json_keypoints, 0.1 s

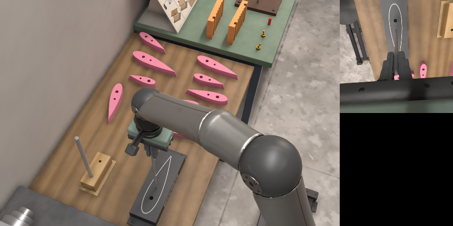R 493 -188 1025, 0 1 -100, 100 0 0, 7. Base. Camera 221 300 1985, 24 -53 -81, -92 -38 -2
{"arm": {"points": [492.5, -188.8, 1145.3, 479.1, -188.2, 1025.3, 506.1, -188.1, 1025.3]}, "base": [0.0, 0.0, 0.000]}

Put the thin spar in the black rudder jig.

{"arm": {"points": [492.4, -188.1, 1140.3, 482.6, -188.2, 1020.3, 502.6, -188.1, 1020.3]}}
